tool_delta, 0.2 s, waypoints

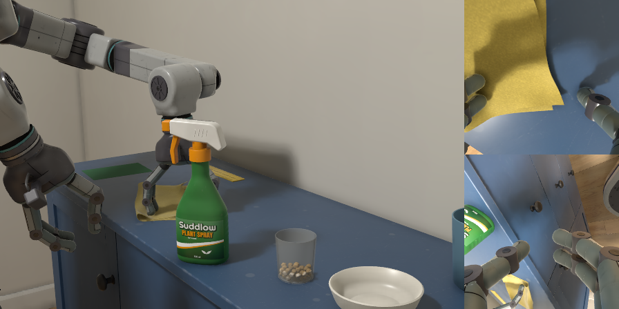R -227 315 864, 35 87 34, -90 42 -15, 24, tips 0 -21 145, 12 20 147, -12 20 146. L -96 375 1155, 6 100 -1, 99 -6 -13, 94, tips 0 46 146, 12 -64 142, -12 -65 142. Camera 1191, 0 23 97, 100 2 0

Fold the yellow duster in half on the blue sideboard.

R500500500501500500501t500499500i500500500m500501500 L501506500501500500489t500501500i500512505m500514505
